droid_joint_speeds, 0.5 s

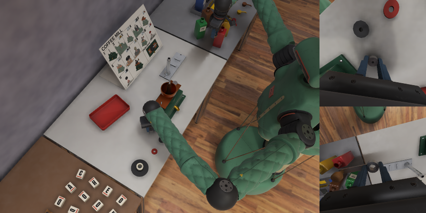R joints 116 67 -84 130 -62 106 -91, 509 -303 242, 0 0 -100, 38 93 0, 34. L joints 113 46 -116 104 103 -77 -14, 777 237 19, 0 0 -100, 92 39 0, 26. Torso joints 479. Camera 691 897 1384, 4 -51 -86, -99 -15 4

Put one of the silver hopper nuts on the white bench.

[0.00, 0.00, 0.00, 0.00, 0.00, 0.00, 0.00, 1.00, 0.00, 0.00, 0.00, 0.00, 0.00, 0.00, 0.00, 0.62, 0.000]
